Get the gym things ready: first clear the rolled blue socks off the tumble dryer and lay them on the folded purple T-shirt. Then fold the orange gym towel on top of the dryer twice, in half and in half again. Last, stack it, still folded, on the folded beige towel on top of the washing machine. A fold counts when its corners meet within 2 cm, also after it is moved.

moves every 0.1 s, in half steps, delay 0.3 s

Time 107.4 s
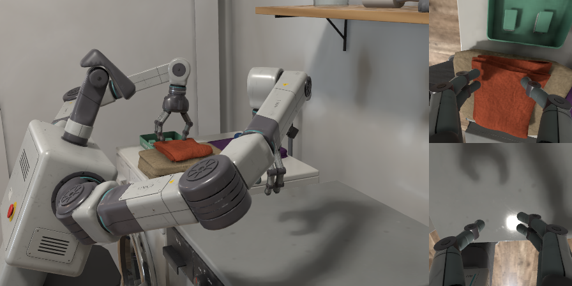C516 R527610547500600499539500408055t500464645i512536646m488536647e496583464 L461621700486599493588516545070t500544645i512457647m488457647e379592711

L498460499500498500500t500513500i500489500m500489500e511474493
L490454501499494496500t500513500i500488500m500488500e494474493
L476458504495486491500t500508500e477494498
L455466510490470480500t500502500
L438478515484456473500
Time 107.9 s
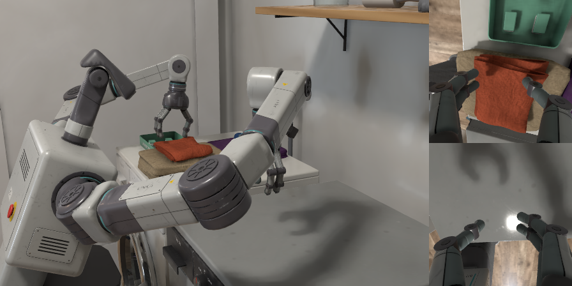C516 R527610547500600499539500408055t500464645i512536646m488536647e496583464 L461617700486599493588516545080t500549646i512453647m488453647e379590711

L429482520478450471500
L427484520473448470500
L424490517469446471500
Re502500506 L425500512466448474500e402574467
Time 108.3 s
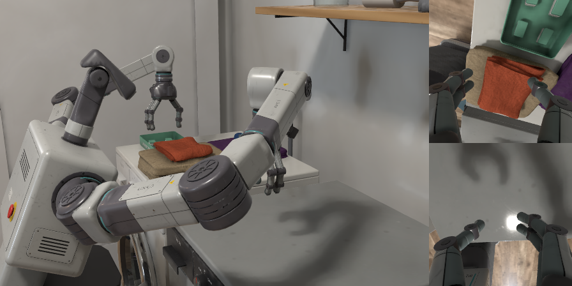C516 R527610547500600500539500408055t500464645i512536646m488536647e496583464 L452611702502599484578508562095t500557646i512445647m488445647e366595711

L427510507463452477500e401566455
L424518504459452478500
L428524501457456479500
L433526498455462481500
